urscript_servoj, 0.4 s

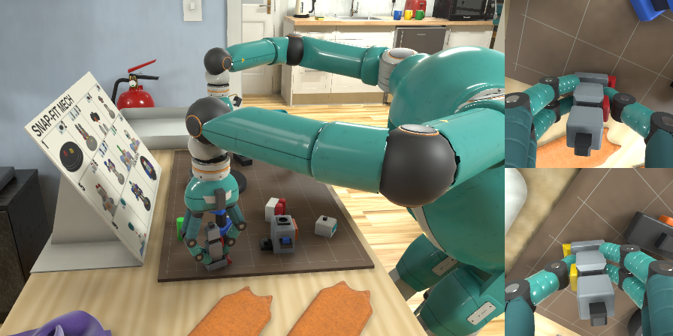R joints 109 64 -74 88 -85 89 90, 575 -212 869, 1 1 -100, -75 66 0, 17, tips 0 -17 144, 12 18 146, -12 18 147. L joints 104 75 -70 91 -85 89 -114, 560 292 870, 0 0 -100, -91 -43 0, 18, tips 0 18 144, 12 -17 146, -12 -17 146. Torso joints 377. Base. Camera 512 914 1302, -2 -91 -41, -100 2 1
servoj([1.9003, 1.1222, -1.2905, 1.5416, -1.4835, 1.5474, 1.5739]) # right
rq_move(220) # right
set_thumb([0.000, -0.017, 0.144]) # right
set_index([0.012, 0.018, 0.146]) # right
set_middle([-0.012, 0.018, 0.147]) # right
servoj([1.8101, 1.3043, -1.2296, 1.5925, -1.4758, 1.5570, -1.9930]) # left
rq_move(218) # left
set_thumb([0.000, 0.018, 0.144]) # left
set_index([0.012, -0.017, 0.146]) # left
set_middle([-0.012, -0.017, 0.146]) # left
set_torso([0.377])
set_base([0.000, 0.000, 0.0000])

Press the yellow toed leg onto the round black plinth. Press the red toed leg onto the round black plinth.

servoj([1.9093, 1.1254, -1.2863, 1.5438, -1.4779, 1.5584, 1.5756]) # right
rq_move(250) # right
set_thumb([0.000, 0.012, 0.129]) # right
set_index([0.012, -0.007, 0.135]) # right
set_middle([-0.012, -0.007, 0.136]) # right
rq_move(250) # left
set_thumb([0.000, -0.009, 0.130]) # left
set_index([0.012, 0.007, 0.135]) # left
set_middle([-0.012, 0.006, 0.136]) # left
